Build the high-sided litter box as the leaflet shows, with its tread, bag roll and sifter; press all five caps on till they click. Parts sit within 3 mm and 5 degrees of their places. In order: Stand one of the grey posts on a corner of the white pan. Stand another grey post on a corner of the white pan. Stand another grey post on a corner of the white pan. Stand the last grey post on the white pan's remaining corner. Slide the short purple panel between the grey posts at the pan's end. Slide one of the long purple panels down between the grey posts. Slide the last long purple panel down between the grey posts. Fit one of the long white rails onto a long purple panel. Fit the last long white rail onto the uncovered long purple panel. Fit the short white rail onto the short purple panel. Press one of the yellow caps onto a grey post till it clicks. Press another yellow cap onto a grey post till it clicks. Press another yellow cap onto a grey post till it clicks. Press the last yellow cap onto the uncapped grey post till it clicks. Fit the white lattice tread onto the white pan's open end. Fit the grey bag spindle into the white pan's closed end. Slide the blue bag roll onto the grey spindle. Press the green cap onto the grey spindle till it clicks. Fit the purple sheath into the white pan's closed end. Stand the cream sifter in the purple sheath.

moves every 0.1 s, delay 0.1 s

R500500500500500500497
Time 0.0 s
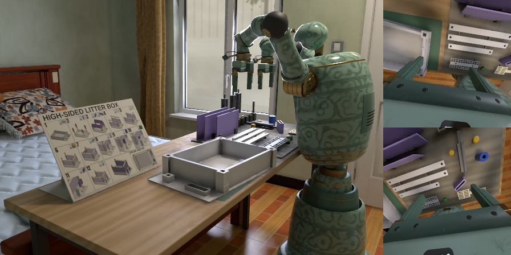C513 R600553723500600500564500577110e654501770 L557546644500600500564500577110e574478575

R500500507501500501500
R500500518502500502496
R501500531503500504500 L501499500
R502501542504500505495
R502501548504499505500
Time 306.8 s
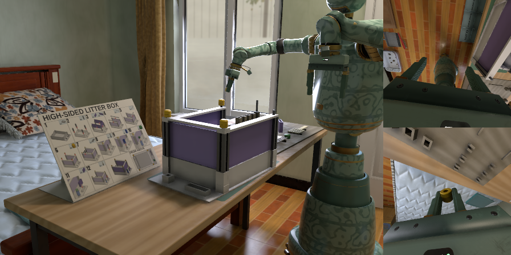C513 R551562754468595495511498401025e634499787 L609537535500600500426500567095e677500517

R491492454495486509500
R491493454494486509500
R492493455494486509500
R493493458494487508500
R496495474496492505500
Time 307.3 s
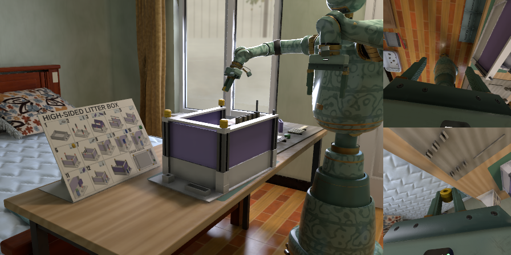C513 R546558732457588478536494407025e629500784 L609536535500600500426500567095e677500517

R500498491498497502500
hold
hold
hold
hold
R497496481498494504500
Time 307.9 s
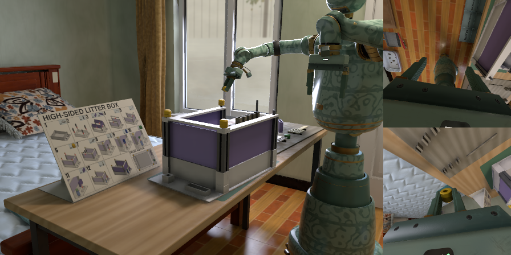C513 R545557725455585472543492410025e627501783 L609536535500600500426500567095e677500517

R495492461495488507500
R494491452494486508500e483502489
R494492450494486509500e481502488
R493493451494485510500
R492493453494485509500
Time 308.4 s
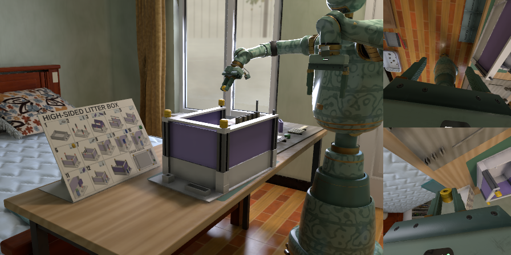C513 R542554708453578459558492419025e620502779 L609536535500600500426500567095e676500517

R492491454494486509500
R494491454494486509500
R495490454494486509500
R496490455493486508500
R502493454491486507500
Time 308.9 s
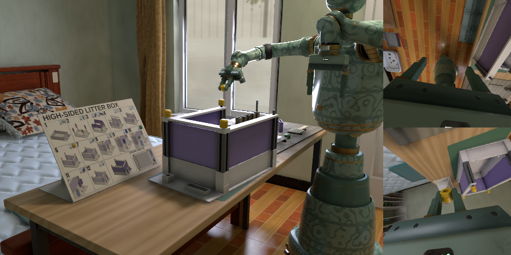C513 R538549680456563436581497441025e609506769 L609536535500600500426500567095e676500517

R511495454490487506500
R518496454489488505500
R521495453487488504500e492517482
R522495453487488503500
R523495454487488503500
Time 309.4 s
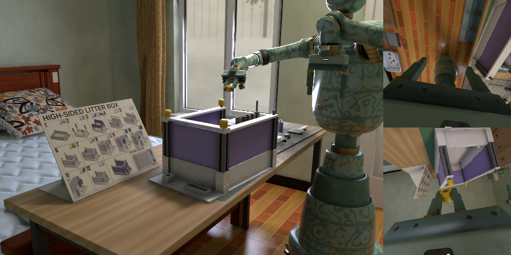C513 R543547656467547418592497461025e602514759 L609536535500600500426500567095e676500517

R523495454487488503500
R523494455487488503500
R523495455487488502500
R524496455487488502500
R525497456488488503500
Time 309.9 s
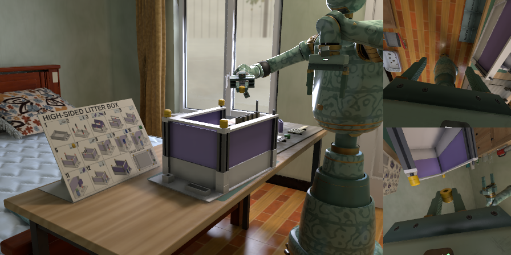C513 R555544630486524404599496484025e600531743 L609536535500600500426500567095e676500517

R525498457488489503500
R526500456489490503500
R525503457492493502500
R523507458496496501500
R520511460
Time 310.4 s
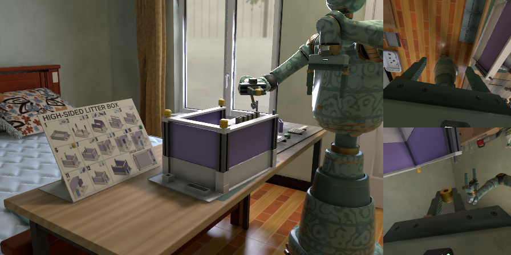C513 R569544603507501400600500507025e604547719 L609536535500600500426500567095e676500517

R517513464500500500500
R515513469
R511511478
R507508487
R504505495
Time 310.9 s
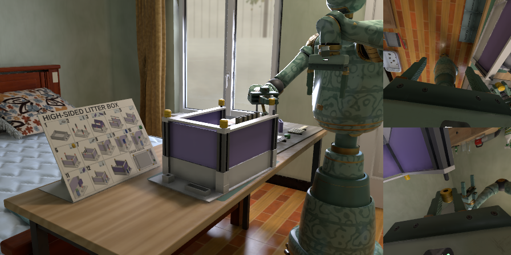C513 R578550584509499400600500509025e608550703 L609536535500600500426500567095e676500517

hold
hold
R500499500
R500499500
R501500501
R501502501
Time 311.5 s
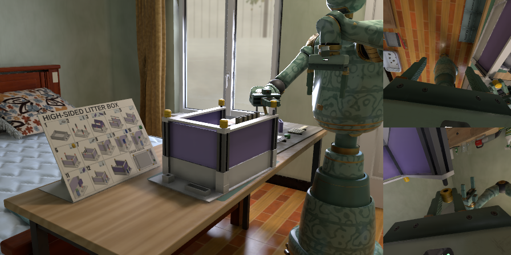C513 R579551583509500400600500509025e609550702 L609536535500600500426500567095e676500517

R502502501
R503501501
R503502501
hold
hold
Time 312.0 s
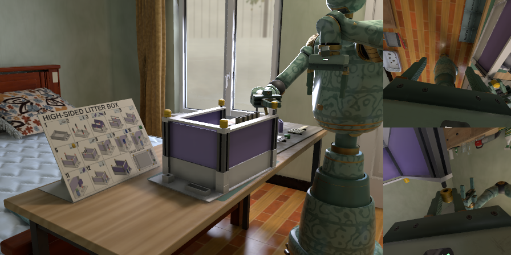C513 R580553583509500400600500509025e609551702 L609536535500600500426500567095e676500517

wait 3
R501500501
hold
R501500501
hold
R501499500
hold
hold
R500501500
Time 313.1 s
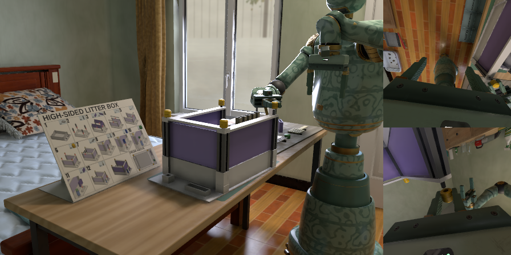C513 R581553583509500400600500509025e610551703 L609536535500600500426500567095e676500517

R499502499
hold
R500501499
hold
hold
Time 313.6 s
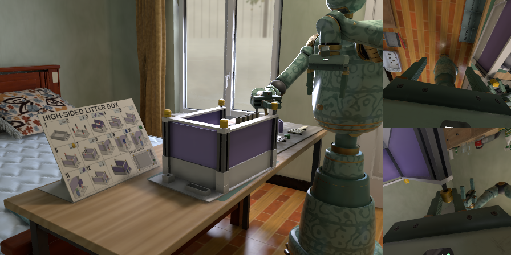C513 R580553583509500400600500509025e610551702 L609536535500600500426500567095e676500517

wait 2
R499500500
R499501500
R500501500
R501501500
hold
R501501500
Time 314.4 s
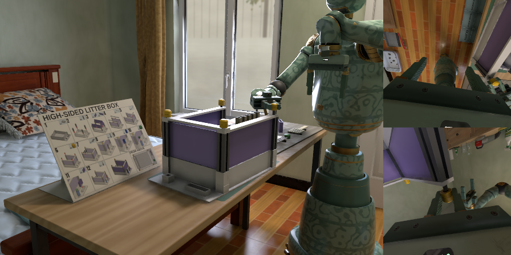C513 R580554583509500400600500509025e610552701 L609536535500600500426500567095e676500517

R500502500
hold
R500502501
hold
R501502501
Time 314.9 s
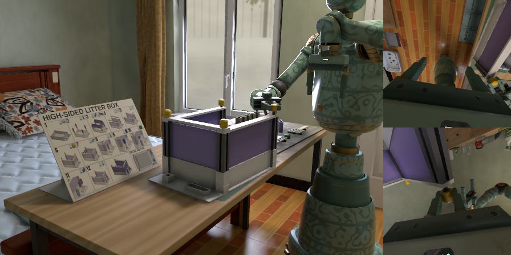C513 R580555583509500400600500509025e611552701 L609536535500600500426500567095e676500517

R501502501
R501502501
R500502501
R500502501
R500503501
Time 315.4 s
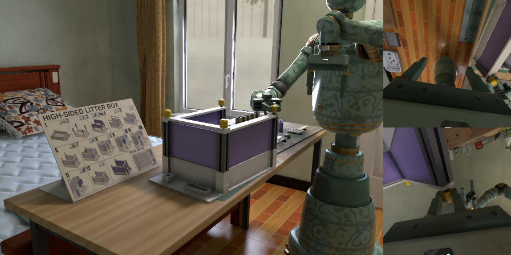C513 R580556583509500400600500509025e611553701 L609536535500600500426500567095e676500517

hold
R500504501
R500505500
hold
R499506501
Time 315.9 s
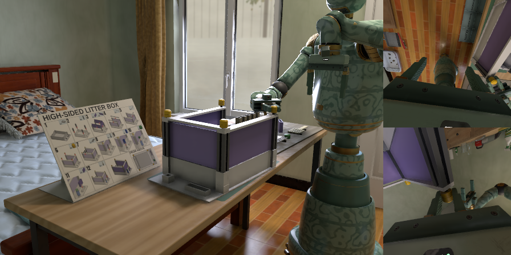C513 R580556583509499400600500509025e612553700 L609536535500600500426500567095e676500517

R499506501501500500500
hold
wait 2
R500505501
R500504501
R499503501
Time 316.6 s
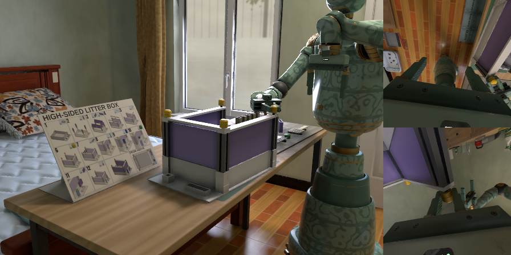C513 R580556583509499400600500509025e612553700 L609536535500600500426500567095e676500517

R499501501
hold
R500500501
R500499501
R500498500
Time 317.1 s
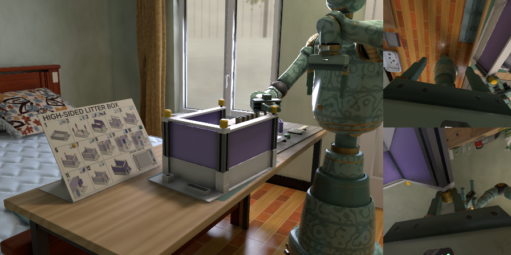C513 R580556583509499400600500509025e612553700 L609536535500600500426500567095e676500517

R501497500
hold
R500499501
hold
hold
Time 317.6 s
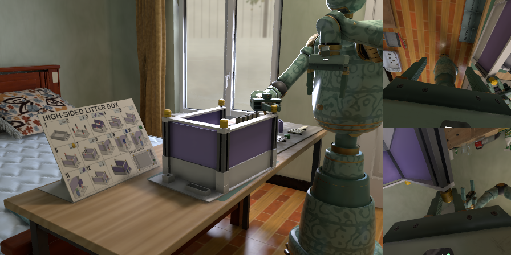C513 R580556583509500400600500509025e611552701 L609536535500600500426500567095e676500517

hold
hold
R501500501500500500523
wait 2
R500499500
hold
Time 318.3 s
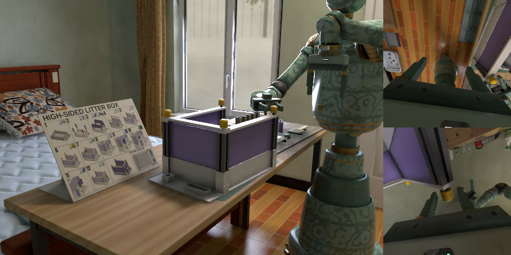C513 R580556583509500400600500509048e611553701 L609536535500600500426500567095e676500517

hold
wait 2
R500498511
R498497523
R494495535501501500500
R490493542503502500503
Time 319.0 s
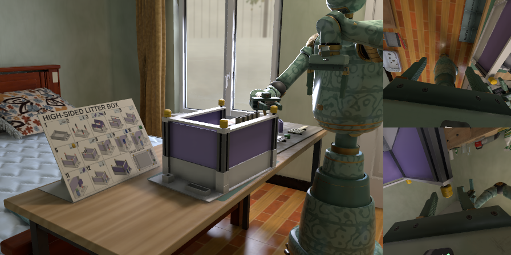C513 R580555588509500400600500509048e611553706 L609536535500600500426500567095e676500517

R485494544506504500500
R480495543509505499495
R475494543511507499500
R473494543511508499493
R473495544512508498500
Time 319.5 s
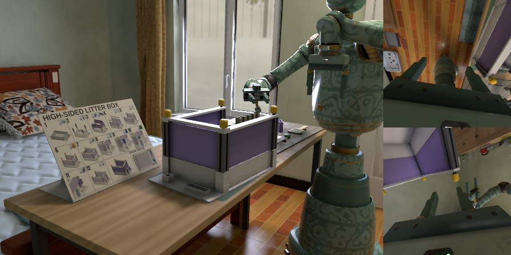C513 R570552611499513401600498499046e604544730 L609536535500600500426500567095e677500517

R473495545512507498500
R473494543512508499500
R474494540512508499500
R473495541512508499500
R472496543512508499496e500468520
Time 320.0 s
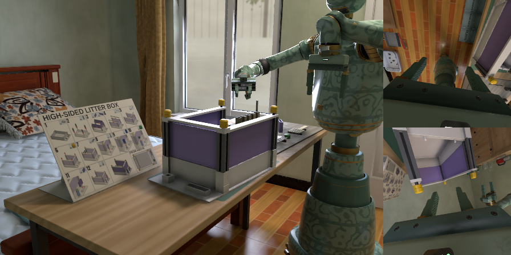C513 R557550633486533407599497484044e600524749 L609536535500600500426500567095e677500517

R474498542512508498500
R478500540512509497500
R487503536511511495500
R494504532509512493500
R498505530508513492500
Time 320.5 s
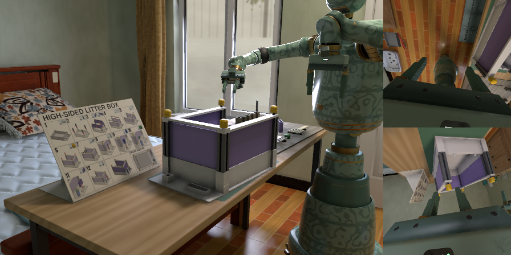C513 R543549656474553420595498468040e601510759 L609536535500600500426500567095e677500517

R500507529508514492503 L499499502
R501509529508514492500 L494500510
R501510529509513492496 L487501520
R501509529509513492500 L480501530
R501507528508514492500 L475502536
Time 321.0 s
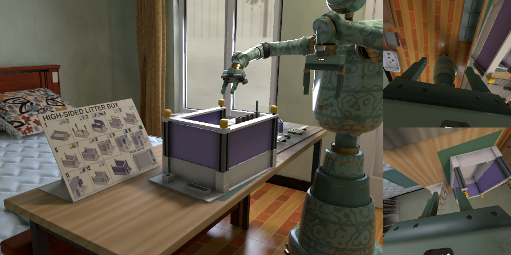C513 R543554674464571439581491442039e605504765 L606537539500600500426500567095e672502517

R502508527508514491500 L472501539
R502507525507513492500 L472500538e459500512
R502504516505507495500 L483499523e477496507
R501500505502502498503
L501500500
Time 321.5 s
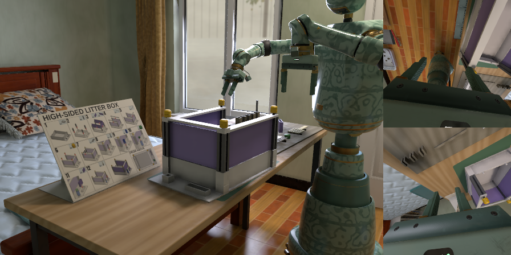C513 R544558687463582457564489424039e607500768 L593537557500600499426501567095e652505523

R501499499500500500496
hold
hold
R501500500 L501499500
hold
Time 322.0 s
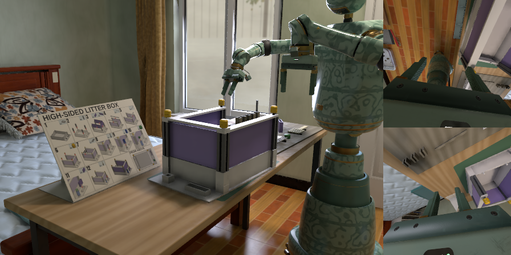C513 R544557688463583457564489424038e607500768 L593537558500600500426500567095e652505523

hold
hold
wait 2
L501500499
hold
L501499500
